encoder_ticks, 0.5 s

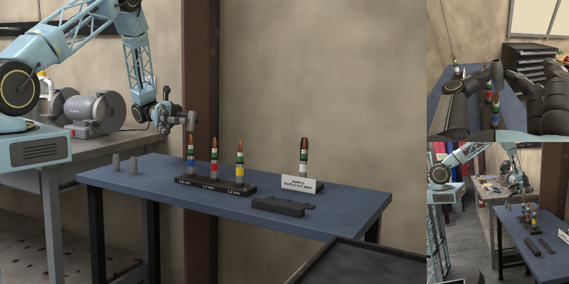R joints -13 53 11 105 -70 107 -108, 631 -39 214, -9 -100 0, -100 9 0, 19, tips 0 -23 175, 30 95 176, 0 20 177, -30 94 176. Torso joints 560. Camera -339 -1160 449, 68 70 -20, 72 -69 0
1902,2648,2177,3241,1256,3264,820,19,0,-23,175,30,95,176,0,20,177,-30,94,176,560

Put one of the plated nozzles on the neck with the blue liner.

1814,2626,2085,3306,1229,3166,924,5,0,-6,168,30,95,177,0,-8,165,-30,94,176,560
